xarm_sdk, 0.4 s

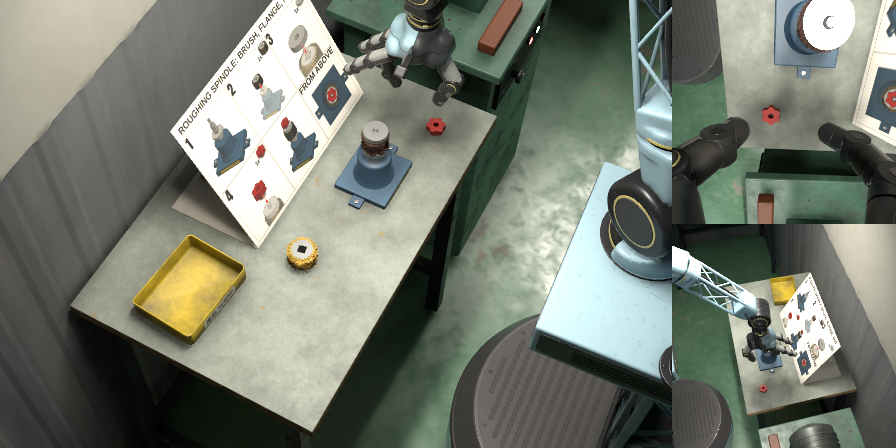R 532 -144 190, 0 -1 -100, 100 -5 0, 63, tips 0 -44 175, 30 124 157, 0 43 178, -30 125 157. Camera 135 1018 1656, 23 -48 -85, -90 -43 0
arm.set_servo_cartesian([531.9, -143.7, 190.1, 179.9, 0.4, 86.9])
arm.set_gripper_position(352)
arm.move_thumb(0.0, -43.8, 175.4)
arm.move_index(30.3, 124.0, 157.3)
arm.move_middle(0.0, 42.5, 177.8)
arm.move_ring(-30.3, 124.8, 156.9)

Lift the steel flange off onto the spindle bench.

arm.set_servo_cartesian([564.1, -73.0, 198.5, 180.0, 0.1, 86.9])
arm.set_gripper_position(356)
arm.move_thumb(0.0, -44.3, 175.4)
arm.move_index(30.3, 123.6, 157.6)
arm.move_middle(0.0, 42.9, 177.9)
arm.move_ring(-30.3, 124.9, 157.2)
